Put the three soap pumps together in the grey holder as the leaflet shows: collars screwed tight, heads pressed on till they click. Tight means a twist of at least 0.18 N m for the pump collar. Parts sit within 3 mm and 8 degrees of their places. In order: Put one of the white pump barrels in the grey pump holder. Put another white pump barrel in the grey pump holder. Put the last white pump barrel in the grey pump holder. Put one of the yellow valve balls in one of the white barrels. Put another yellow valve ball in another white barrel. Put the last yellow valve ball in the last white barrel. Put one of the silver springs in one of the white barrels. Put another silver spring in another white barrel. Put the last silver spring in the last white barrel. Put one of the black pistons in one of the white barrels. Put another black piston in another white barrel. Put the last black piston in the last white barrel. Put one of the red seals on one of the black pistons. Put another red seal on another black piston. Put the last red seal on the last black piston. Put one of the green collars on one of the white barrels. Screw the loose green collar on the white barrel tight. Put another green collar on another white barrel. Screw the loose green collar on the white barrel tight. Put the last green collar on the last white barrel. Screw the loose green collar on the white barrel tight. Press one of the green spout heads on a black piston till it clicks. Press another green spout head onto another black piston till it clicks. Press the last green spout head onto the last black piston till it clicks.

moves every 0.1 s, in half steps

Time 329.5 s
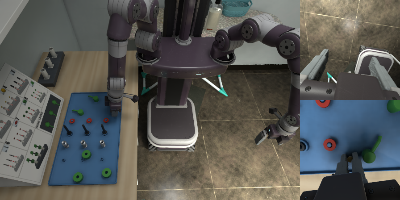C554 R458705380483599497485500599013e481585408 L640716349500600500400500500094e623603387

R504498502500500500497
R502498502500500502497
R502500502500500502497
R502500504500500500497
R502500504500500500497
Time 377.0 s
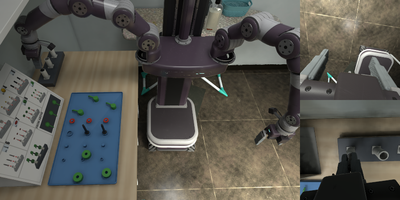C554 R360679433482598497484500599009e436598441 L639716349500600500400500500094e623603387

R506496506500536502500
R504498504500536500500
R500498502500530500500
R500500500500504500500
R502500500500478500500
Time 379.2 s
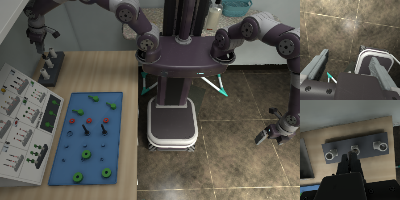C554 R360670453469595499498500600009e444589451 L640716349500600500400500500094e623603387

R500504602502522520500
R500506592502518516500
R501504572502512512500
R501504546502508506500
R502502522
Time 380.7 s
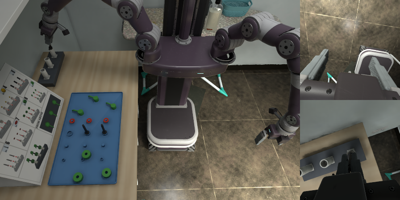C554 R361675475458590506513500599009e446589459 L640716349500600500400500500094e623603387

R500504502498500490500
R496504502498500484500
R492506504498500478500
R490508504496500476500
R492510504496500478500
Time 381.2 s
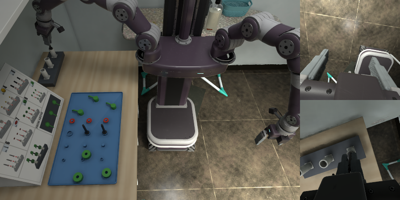C554 R359676475471596504513500599009e438596460 L640716349500600500400500500094e623603387

R496510502498502484500
R500510502498514492500
R502512502498526496500
R502510502500530498500
R504504502500532500500
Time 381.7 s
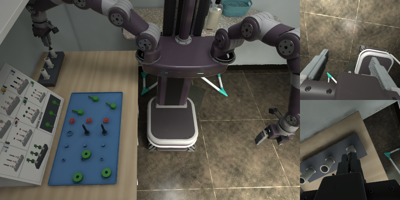C554 R358679475483598505526500597009e433601460 L640716349500600500400500500094e623603387

R506500504500532502500
R506498504500526502500
R502498504500502500500
R500500502500476500500
R500500500500466500500
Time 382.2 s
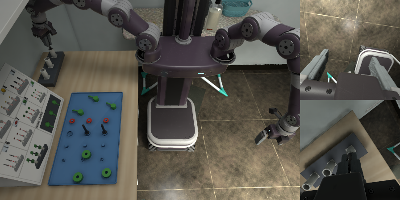C554 R358679476483598508540500592009e433601460 L640716349500600500400500500094e623603387

R502498500500464500500
R504498500500464500500
R506500500500464500500
R506500502498464500500
R504500502498468500500
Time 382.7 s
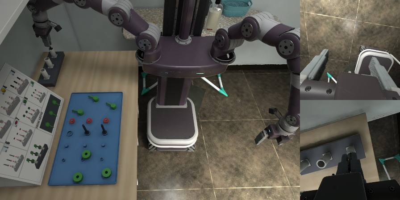C554 R358679475482598501503500600009e434600462 L640716349500600500400500500094e623603387

R502500502500492500500
R502500502500518500500
R502498502500518500500
hold
hold
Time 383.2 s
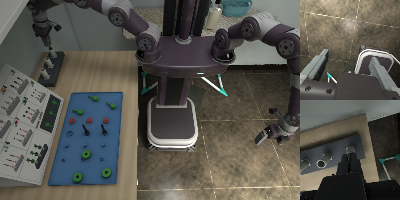C554 R358679475482598501506500600009e434601461 L640716349500600500400500500094e623603387

hold
R504506502
R504512502
R502512502
R502510502
hold
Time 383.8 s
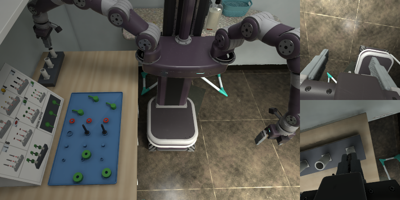C554 R358681475482598501506500600009e433602462 L640716349500600500400500500094e623603387

hold
hold
hold
R502500502500500500521
hold
hold
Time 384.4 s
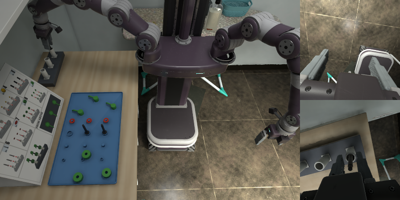C554 R358682475482598501506500600030e433602462 L640716349500600500400500500094e623603387

hold
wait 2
R526500496
R552500489
R575496465e536440475 Le494502498
R587496437500500500503
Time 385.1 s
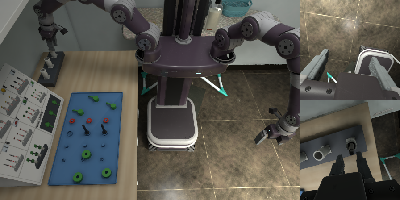C554 R367682471482598501506500600030e439593459 L640716349500600500400500500094e623603388

R589496417500502500500
R588498405498502498495
R582496397
R578496393
R578498393
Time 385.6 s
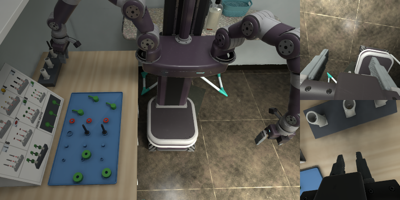C554 R389681444481598502507499600028e454579446 L640716349500600500400500500094e623603388

R578498393498502498500
R576498391
R574498391498500498503
R576498391
R578496389
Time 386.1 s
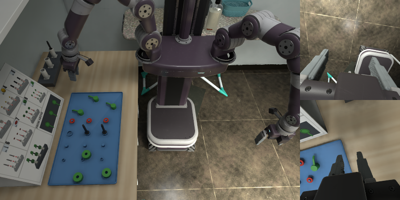C554 R410681414481598503508499600031e466574433 L640716349500600500400500500094e623603388

R578496389498500498496
R578498389
R576498389496498498500
R574498391
R574500389
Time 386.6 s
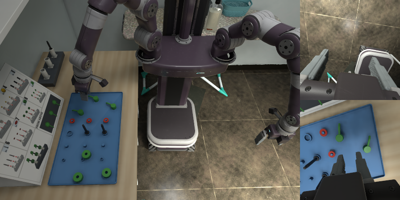C554 R430680384482598502507499600027e475574420 L640716349500600500400500500094e623603388

R574502387498498498500
R572504393
R566506403498498498500
R549506427
R533506453
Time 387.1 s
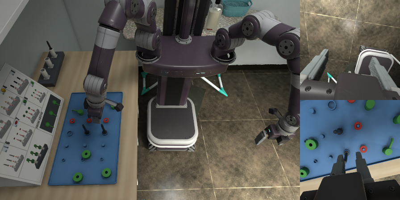C554 R447681357482598502506499600027e481579405 L640716349500600500400500500094e622603388

R516504476
R506500494
hold
hold
R502530502
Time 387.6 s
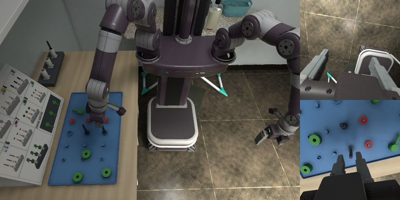C554 R448682354483598501506500600027e481580404 L640716349500600500400500500094e623603388

R502558502
R502554502
R502536504
R502524504
R502514502
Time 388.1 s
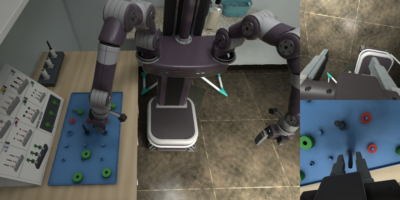C554 R448694354483599502506499600027e479586398 L640716349500600500400500500094e623603388

R502508502
R502504504
R502502504
hold
hold
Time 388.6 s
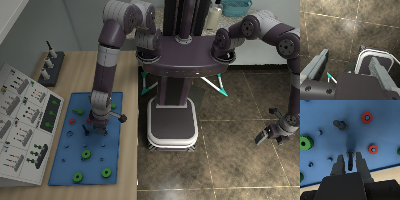C554 R448695354483598501506500600027e478587398 L640716349500600500400500500094e623603388

R502498502498500500480
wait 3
R502500502500500500497
hold
hold
R502486502
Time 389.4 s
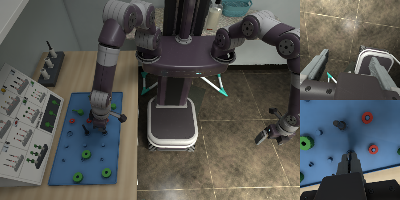C554 R448695354483599501506500600009e478587398 L640716349500600500400500500094e623603388

R502472504
R492468512500498502500
R476470526
R453470545500500504500
R433472565500500506500
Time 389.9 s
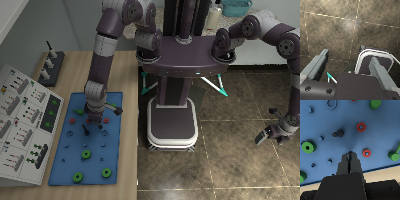C554 R442688359481598500505501600009e478582405 L640716349500600500400500500094e623603388

R419474579502498506500
R409474585502498508500
R405476586500498510500
R405478588502500510500
R405476586502500512500
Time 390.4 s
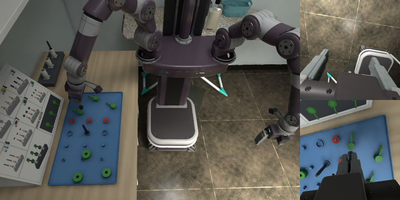C554 R418681382475597500503501600009e470577418 L640716349500600500400500500094e623603388

R407476586502498512500
R405476588502498512500
R403476588502498512500
R403476588502498512500
R407478590502500510500
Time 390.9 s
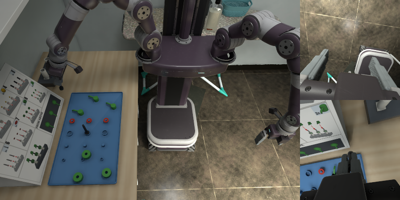C554 R391675405466594499501501600009e462577429 L640716349500600500400500500094e623603388

R407480590500500510500
R407484590500498510500
R413486585502498510500
R421490577502500508500
R441494559
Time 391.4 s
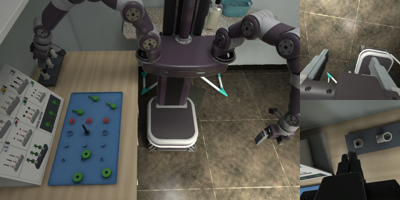C554 R367671428460592499499501600009e450581439 L640716349500600500400500500094e623603388

R461496539500500504500
R482498522
hold
hold
R502500502502500502500
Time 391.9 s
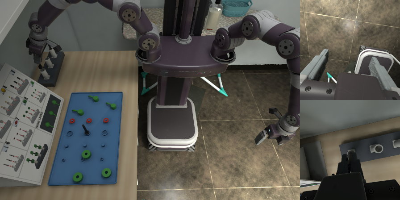C554 R362671433459591499499501600009e447583441 L640716349500600500400500500094e623603388

hold
hold
R502506502
R502512502
R502514502
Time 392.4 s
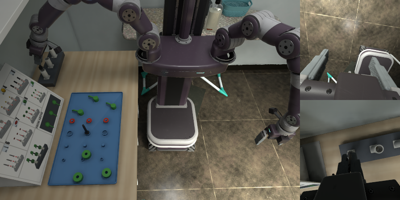C554 R361672433458591500500500600009e446584441 L640716349500600500400500500094e623603388

R504510502
R508506502
R508502502
R508502502498500498500
R506502502498500496500
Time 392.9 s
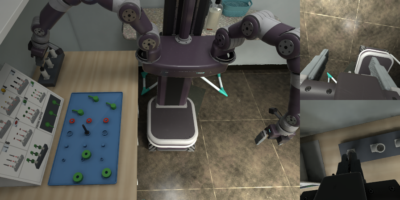C554 R362674433458591499499500600009e446584441 L640716349500600500400500500094e623603388

R500504504500500490500
R496504504500500484500
R492506502500500478500
R490508502500500476500
R492512502500500478500
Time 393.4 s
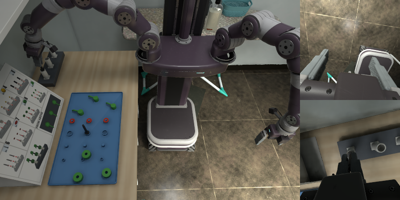C554 R360676433474597500500500600009e439590441 L640716349500600500400500500094e623603388

R496516502500500482500
R500520502500500490500
R502524502
R504516502
hold
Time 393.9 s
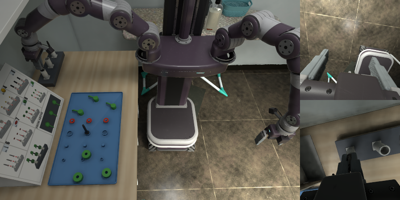C554 R360681433483599500500500600009e434597440 L640716349500600500400500500094e623603388

hold
hold
hold
R502500502500500500521
hold
hold
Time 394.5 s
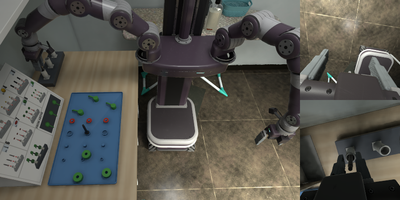C554 R360681433483598500500500600026e434597440 L640716349500600500400500500094e623603388

hold
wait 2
R526498500
R554500495498502500500
R578498473498504500500
R595498450500506498503
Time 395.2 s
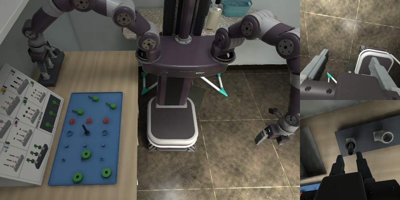C554 R369681430482598499501501600030e441590439 L640716349500600500400500500094e623603388

R595498426500508498500
R589498409500508498495
R586498401500506498500
R582498399500504498500
R578496395498504498500
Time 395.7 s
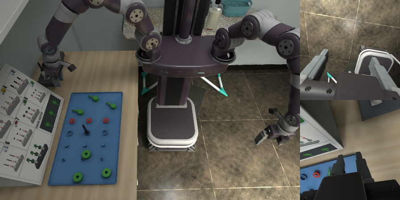C554 R393681405483598502507500600028e455581427 L640716349500600500400500500094e623603388

R578496393
R578498395
R576496395498498500500
R578496395498496500503
R578498395498496498500
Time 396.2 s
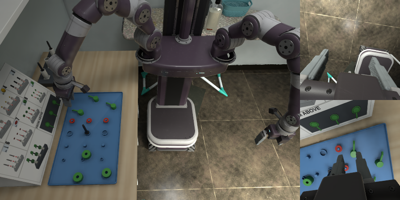C554 R413680376482598501507500600031e465580414 L640716349500600500400500500094e623603388

R574502401498494498496
R566506409498494500500
R551508431
R535506457498498500500
R518502480
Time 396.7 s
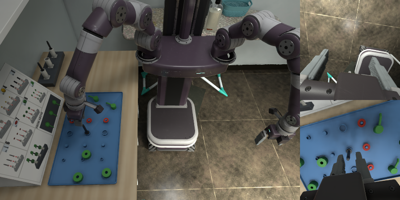C554 R428682354482598501503500600027e471584403 L640716349500600500400500500094e623603388

R506500494
hold
hold
hold
hold
R502528502
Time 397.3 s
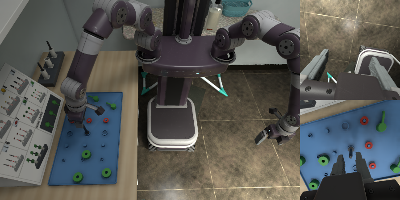C554 R429682353482598500503500600027e471584402 L640716349500600500400500500094e623603388

R502556502
R502556502
R502538502
R504522504500500500500
R504514504
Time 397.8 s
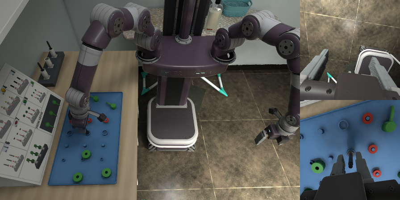C554 R429694353483598501503500600027e468590398 L640716349500600500400500500094e623603388

R502508502
R502504502
hold
hold
R502500502500500500480
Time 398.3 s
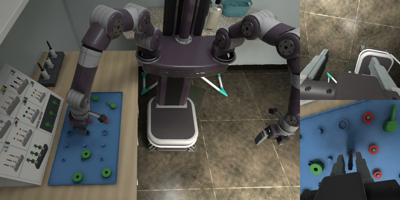C554 R429695353483598500503500600027e468591398 L640716349500600500400500500094e623603388

hold
hold
hold
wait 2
R502484504
R500472506
